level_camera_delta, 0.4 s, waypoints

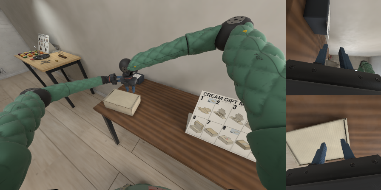R -93 463 567, 3 100 8, 94 0 -35, 40. L -196 526 837, 98 2 18, 5 -98 -17, 32. Base. Head 0 41. Camera 625, 0 67 74, 100 0 0

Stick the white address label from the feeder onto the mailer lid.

R500500500 L509523528482482494501 B500500500
